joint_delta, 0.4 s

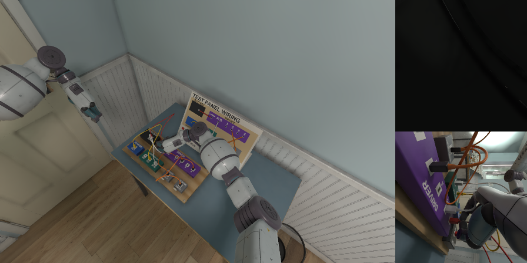R joints 65 16 -59 62 115 -64 -148, 746 149 77, 40 73 -55, -84 54 11, 0, tips 23 49 133, 28 66 135, 9 55 79. L joints 79 56 -52 79 110 -103 -90, 669 404 302, 0 0 -100, 41 91 0, 10, tips 24 -37 133, 26 -79 136, 8 -55 93. Torso joints 522. Base. Camera 233 -125 910, 60 9 -80, 18 -98 3

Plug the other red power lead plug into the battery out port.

R497500502501499502494513t502485502i498515501m500499513 L500500500500500500500501t500500500i500500500m500500501 B500500500
